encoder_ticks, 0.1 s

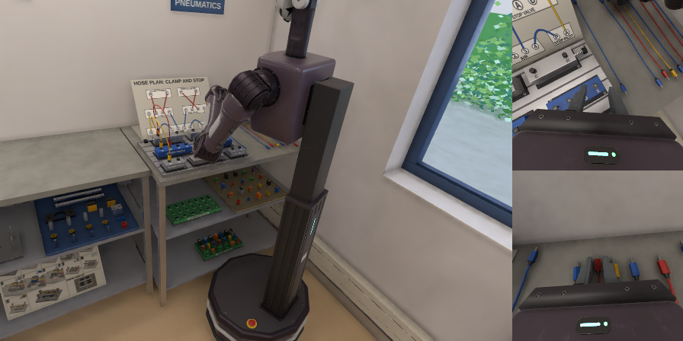R joints 17 37 -12 59 -7 -22 -134, 661 -526 858, 77 -28 -58, -34 -94 0, 19. L joints 28 1 -48 99 -69 -65 71, 424 -163 982, 34 -46 -82, -81 -58 -1, 40. Torso joints 814. Base. Camera -458 1032 1612, 43 -75 -51, -82 -56 14
2244,2471,1908,2724,1965,1802,525,19,2371,2058,1502,3177,1267,1303,2855,40,814,0,0,2048

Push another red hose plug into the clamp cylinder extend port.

2250,2468,1905,2714,1968,1807,523,29,2371,2058,1502,3177,1267,1303,2855,40,814,0,0,2048
